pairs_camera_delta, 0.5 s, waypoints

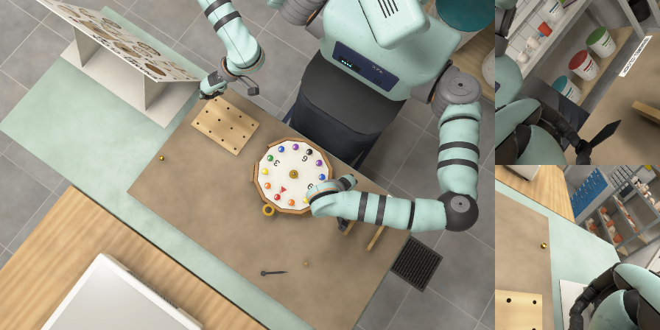R -96 -188 1228, -2 24 97, -97 24 -8, 0, tips 12 34 90, 16 41 91, 5 38 53. L 261 70 1237, -1 24 97, -73 66 -17, 4, tips 15 -27 90, 15 -48 91, 5 -38 53. Base. Camera 1289, 1 -24 -97

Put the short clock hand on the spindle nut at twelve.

R: position x=+0 y=+0 z=+0 rotation rx=-0.1 ry=+0.0 rz=+0.0 grip=+1 thumb thumb_x=+3 thumb_y=+5 thumb_z=-3 index index_x=+1 index_y=-5 index_z=-3 middle middle_x=+0 middle_y=+0 middle_z=+0 | L: position x=-66 y=-31 z=+0 rotation rx=-0.7 ry=+9.1 rz=+35.9 grip=-4 thumb thumb_x=+0 thumb_y=-5 thumb_z=-2 index index_x=+1 index_y=+6 index_z=-3 middle middle_x=+0 middle_y=+0 middle_z=+0 | base forward=+0 left=+0 turn_left=+0.0
